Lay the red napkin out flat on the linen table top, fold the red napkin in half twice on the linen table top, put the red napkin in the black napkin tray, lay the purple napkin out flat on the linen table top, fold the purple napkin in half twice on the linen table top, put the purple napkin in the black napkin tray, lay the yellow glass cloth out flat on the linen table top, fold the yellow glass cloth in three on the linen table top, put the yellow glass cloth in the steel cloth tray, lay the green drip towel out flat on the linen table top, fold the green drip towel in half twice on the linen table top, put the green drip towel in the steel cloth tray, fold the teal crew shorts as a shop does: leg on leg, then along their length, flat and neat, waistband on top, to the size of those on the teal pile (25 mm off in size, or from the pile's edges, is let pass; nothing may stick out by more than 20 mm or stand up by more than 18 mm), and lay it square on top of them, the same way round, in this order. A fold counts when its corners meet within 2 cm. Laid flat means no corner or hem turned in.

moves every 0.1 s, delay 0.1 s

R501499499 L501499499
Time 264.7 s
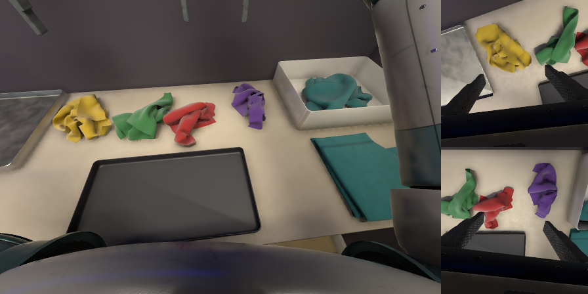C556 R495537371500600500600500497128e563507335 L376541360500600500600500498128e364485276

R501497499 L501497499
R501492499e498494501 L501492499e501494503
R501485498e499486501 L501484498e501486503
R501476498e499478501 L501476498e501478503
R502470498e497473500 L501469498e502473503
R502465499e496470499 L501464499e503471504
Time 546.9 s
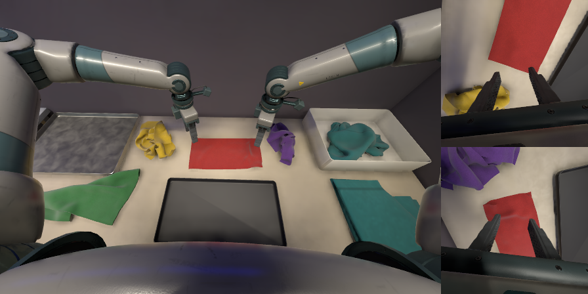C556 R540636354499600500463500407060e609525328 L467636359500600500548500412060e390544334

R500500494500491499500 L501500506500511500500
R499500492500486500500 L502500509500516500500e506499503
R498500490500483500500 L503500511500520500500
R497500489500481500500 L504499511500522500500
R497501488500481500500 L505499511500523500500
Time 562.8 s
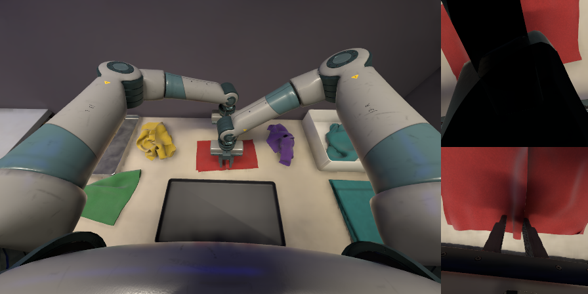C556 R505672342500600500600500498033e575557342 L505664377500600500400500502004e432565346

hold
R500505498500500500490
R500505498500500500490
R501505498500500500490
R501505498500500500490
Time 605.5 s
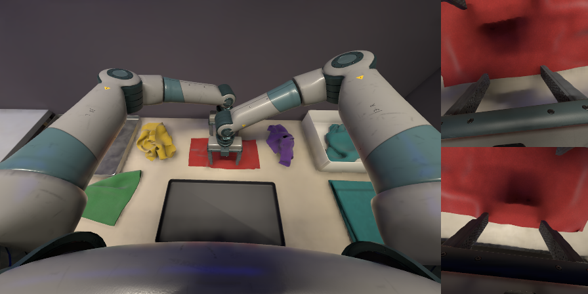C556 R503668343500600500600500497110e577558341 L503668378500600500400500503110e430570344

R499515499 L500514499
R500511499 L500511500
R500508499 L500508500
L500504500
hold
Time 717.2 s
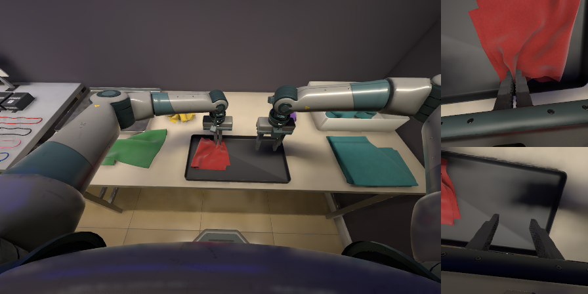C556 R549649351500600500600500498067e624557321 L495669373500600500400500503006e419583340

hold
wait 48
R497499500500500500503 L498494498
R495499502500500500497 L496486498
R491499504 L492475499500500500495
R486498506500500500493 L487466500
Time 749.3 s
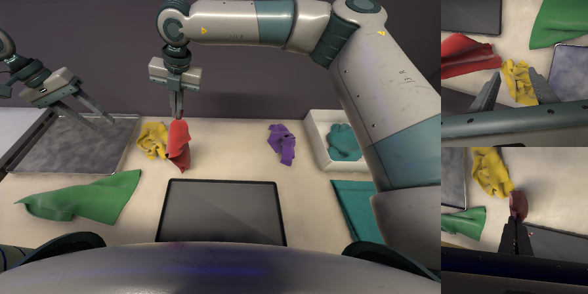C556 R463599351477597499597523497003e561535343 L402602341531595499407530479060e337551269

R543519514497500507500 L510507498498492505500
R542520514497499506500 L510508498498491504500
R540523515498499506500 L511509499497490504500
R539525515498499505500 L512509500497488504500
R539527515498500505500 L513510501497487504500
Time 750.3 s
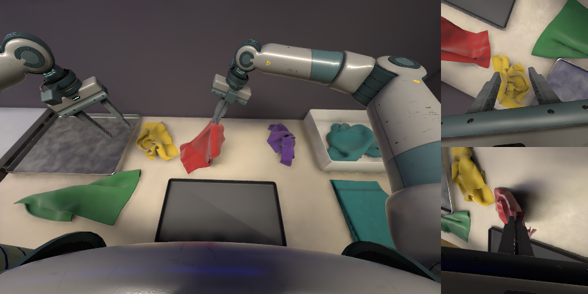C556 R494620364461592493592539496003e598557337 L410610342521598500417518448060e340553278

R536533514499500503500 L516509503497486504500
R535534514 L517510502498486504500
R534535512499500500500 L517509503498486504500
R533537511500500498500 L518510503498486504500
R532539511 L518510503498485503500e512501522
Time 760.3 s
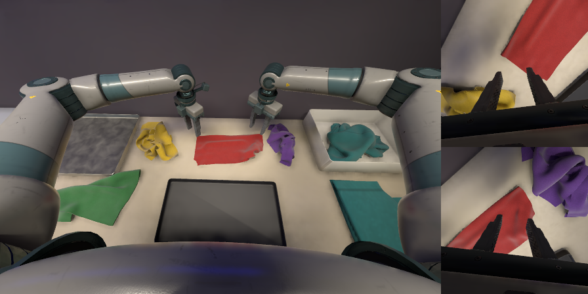C556 R542645376500600500569500428052e612560329 L467646373500600499569500427052e392569334

R508516508499523500500 L504517509500523500500
R509517509499523499500 L504518509500523499500
R508518509499523499500 L504519508500524499500
R508519508500524499500 L503520508499524500500
R508520508500524500500 L504520508499523500500
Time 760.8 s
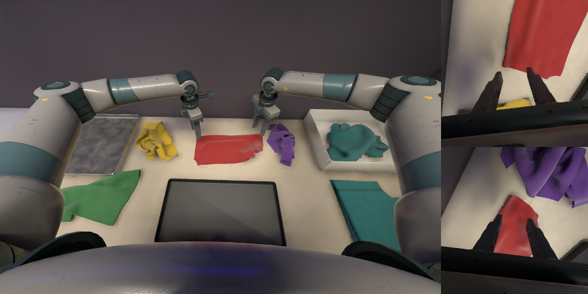C556 R545653380500600498541498409052e611565329 L469653376500600499541499409052e395572335

R508521509500524500500 L504521509500523500500
R507522508499523500500 L504521508500523499500
R506519508500519500500 L503518507500520499500
R504515506500515500500 L503514505500515500500
R502509503500509500500 L502508503500509500500
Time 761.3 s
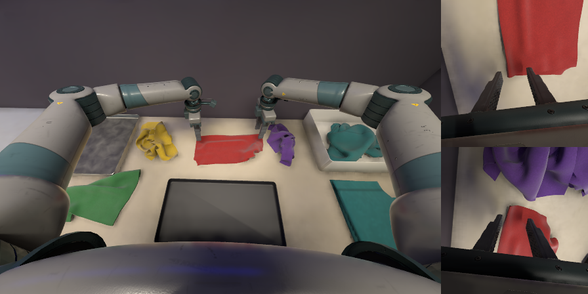C556 R548662383500600497510497401052e609570329 L470662380500600497510497401052e400576336

hold
hold
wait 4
R499499499
hold
hold
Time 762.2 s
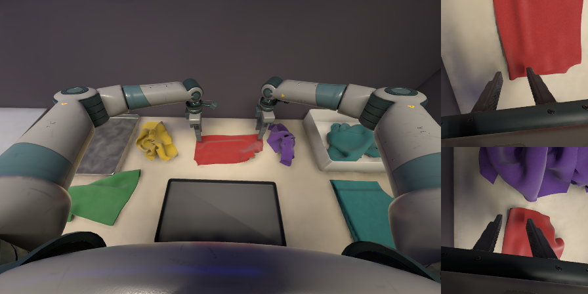C556 R549663384500600497505497400052e608572329 L471664381500600497504497400052e402577336

R500502499 L500502499
R500505499 L500505499
R500509498 L500509498
R500512498 L500512498
R501514497 L500515497e505506501
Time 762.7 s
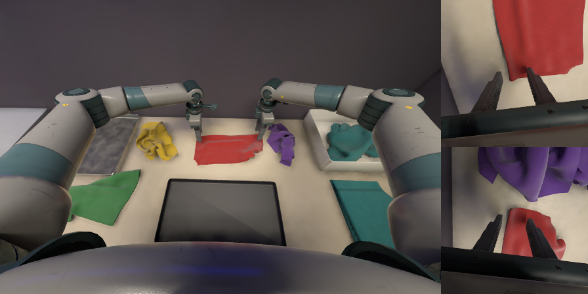C556 R549665384500600497504497400052e608573329 L471666381500600497504497400052e402578336

R501514497e495507501 L500515498
R500512498 L500513498
R500509499 L501509499
R500506498 L500506498
hold
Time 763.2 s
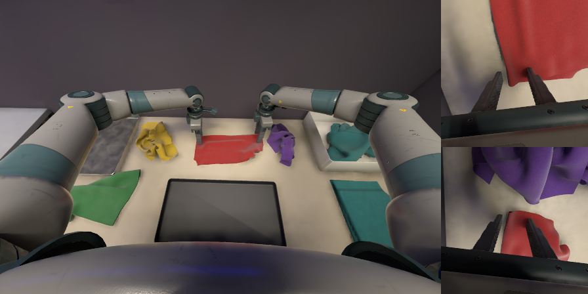C556 R549671384500600497505497400052e607575329 L471671380500600497505497400052e403580336

hold
hold
R500500498500500500493 L500502497500501500493
R500500496500500500486 L500502495500501500486
R500500494 L500502493
R500500494501500500490 L500502492500500500478
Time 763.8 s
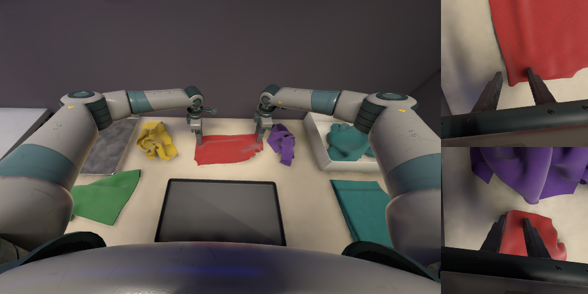C556 R549671383500600497505497400038e607576329 L471671380500600497504497400052e403580336

R500500493500500500490 L500502492
R500500493500501500493 L500502492500500500471
R500500493 L499502493
R500501493500500500491 L499502493500500500490
R500500493 L499502492500500500490
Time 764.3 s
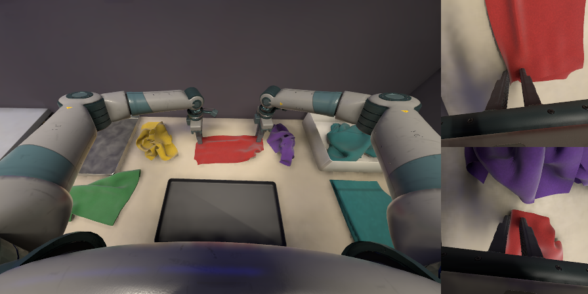C556 R549671381500600497504497400022e608576328 L471671378500600497504497400023e402581336

R500500492500500500494 L499502492500500500493
R500501493 L499502492
R500502493 L499503493
R500501494 L499502494500500501495
R500500494500500500495 L499502494
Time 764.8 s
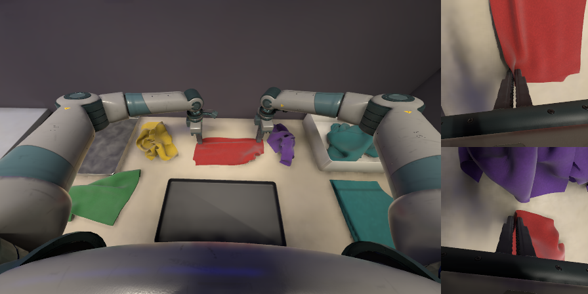C556 R549671379500600498504498400007e610576328 L472671376500600498504498400006e401581335

R501501496
hold
hold
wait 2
R499493497 L499495497500500500500
R499484495501501500500 L498486497
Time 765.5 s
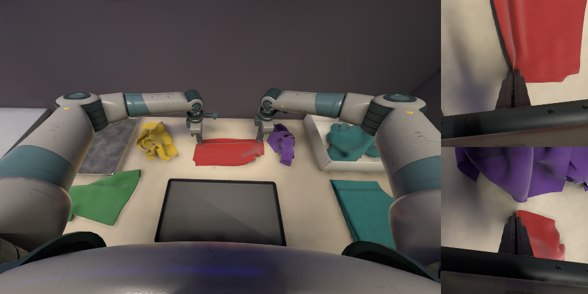C556 R549671378500600498504498400002e611576327 L472671375500600498504498400002e401581335

R497471494502501500500 L497472497502501500500
R496460494503501500500 L496460498502502500500
R495454495502502500500 L495454498502502500500
R495452497 L495452499501502500500
R495452499500502500500 L495451502500502500500
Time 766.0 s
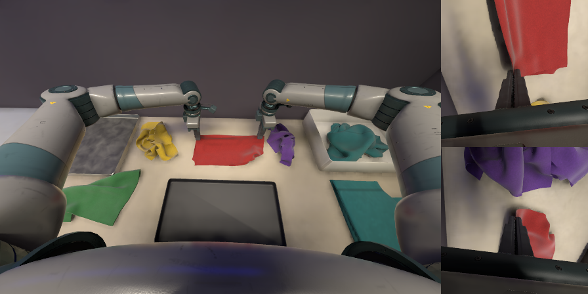C556 R548658376500600501502501400002e614570326 L470658374500600500502500400002e397575335

R494452501 L494452504
R495452502499502499500 L494452506499502500500e496473503
R494452504e495473506 L494452509500502500500
R494454508500502500500 L494454514500502500500
R494457513500502500500 L494458520500502500500
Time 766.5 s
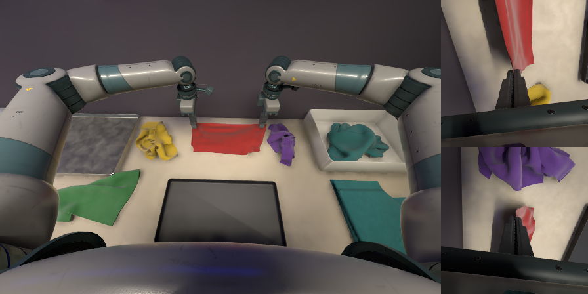C556 R546638377500600500500500400002e615559328 L468638377500600500499500400002e394564335

R495462521 L495463527
R495468527 L496469531e514482507
R496476527500501500500 L496476530500501500500
R496483523 L496482526
R497491514 L497490516
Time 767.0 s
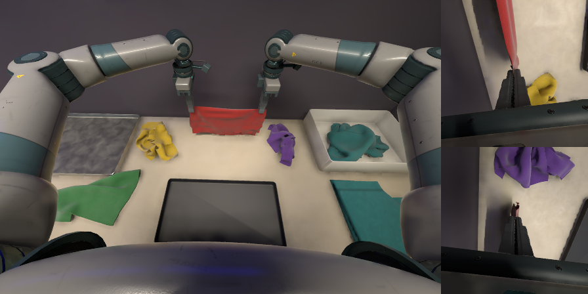C556 R544625386500600499498499400002e609551331 L466626388500600499498499400002e397556337

hold
hold
hold
hold
hold
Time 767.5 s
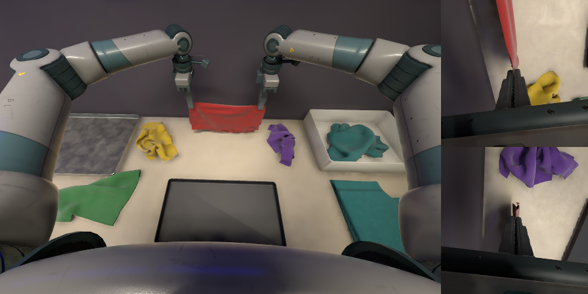C556 R543624389500600500497500400002e607550332 L465624391500600500497500400002e398555338

hold
hold
hold
hold
hold
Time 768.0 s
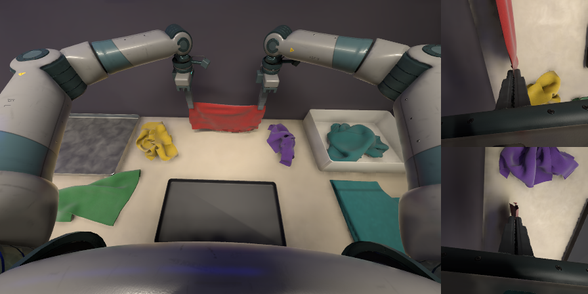C556 R543624389500600500497500400002e607550332 L465624391500600500497500400002e398555338

hold
hold
hold
hold
hold
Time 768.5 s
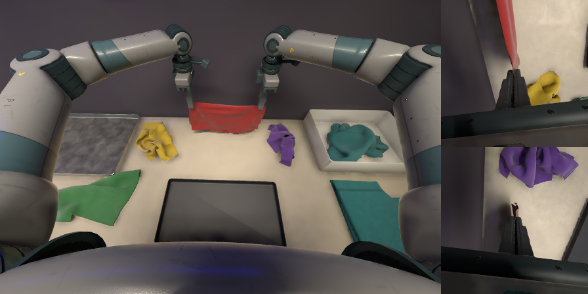C556 R543624389500600500497500400002e607550332 L465624391500600500497500400002e398555338

hold
hold
hold
hold
hold
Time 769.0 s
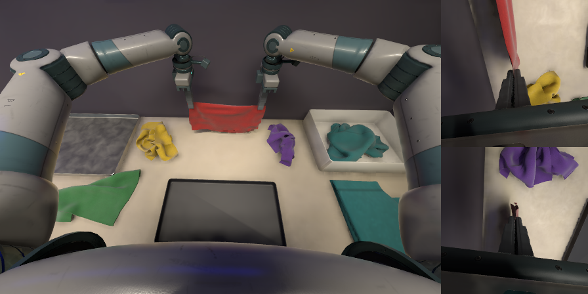C556 R543624389500600500497500400002e607550332 L465624391500600500497500400002e398555338

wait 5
R500505497502500500500 L500505497502501500500
R500512493505500500500 L501512493505501500500
R499520485508500500500 L500520485508500500500
R498523476511500500500 L500523477511500499500
R498521468511500500500 L499521468511500499500
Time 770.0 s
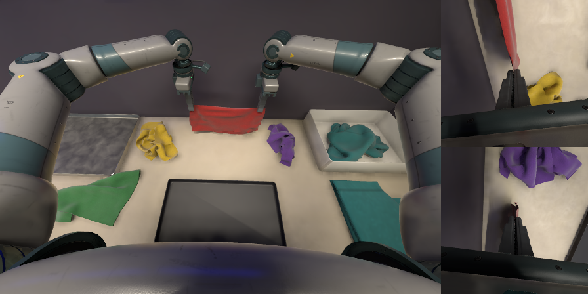C556 R543627387500600504497504400002e609552331 L465627389500600504497504400002e396557337

R499517463511500500500 L499517463511500499500e475510487
R499515460510500500500 L499515460510500499500
R499515460510500500500 L499515460510500499500
R499517461510500500500 L499517461510500499500
R499520463511500500500 L499520463511500500500
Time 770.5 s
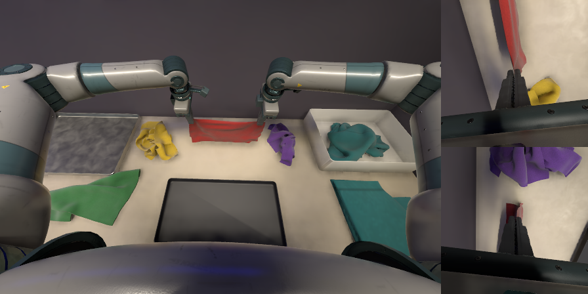C556 R543634374500598520498520402002e619555325 L465634376501598520497520402002e386560332

R498522465511500500500 L499523464511500500500
R498524465512500500500 L499525465511500500500
R498526466512500499500e503525494 L499525467511500499500
R498527467512500499500 L499526468512500499500
R499528468511500500500 L499527469511500500500
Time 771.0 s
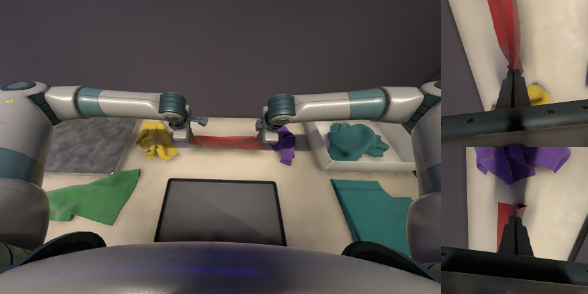C556 R542644359501593536498536407002e623564321 L465644362501593536497536407002e381569327

R499529469511500500500 L499528469511500500500
R499529470510500500500 L499529470511500500500
R499529470510500500500 L499530470511500500500
R499529469510500500500e494538491 L499530469510500500500
R498527469509500500500 L499528469509500499500
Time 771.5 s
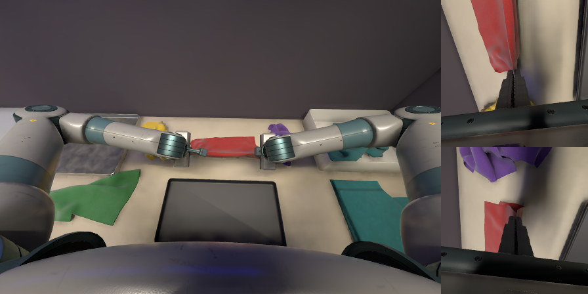C556 R542656347501587550498550413002e623579318 L464656350501586550497550414002e380584323

R497520475507500500500e485513506 L499520475e503525490
R498513483e479486521 L499513483504500500500
R493508488502500501500e461459541 L500507490
R492508489e437436556 L500506492502500500500
R501504493501500499500e420422559 L500504493
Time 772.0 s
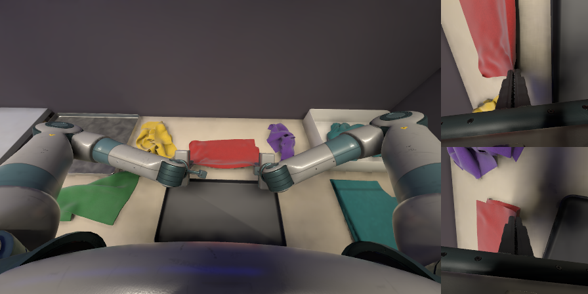C556 R540664338500581558497558419002e616582322 L464665341501582557498558418002e382594319

R509501498e434434542
R511499501500502497500
R507498500499502498500
hold
hold
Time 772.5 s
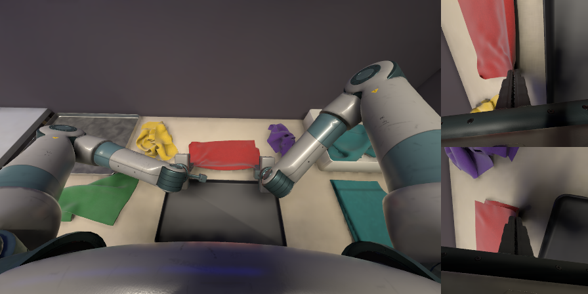C556 R542666337502581559498559419002e595561337 L464666339502581559498559419002e382596318

hold
hold
R500491501498500500500e511492497 L500491501498500500500
R500481504496500500500e523484493 L501481503496500500500
R500467509492500501500e539474485 L502467509492500500500
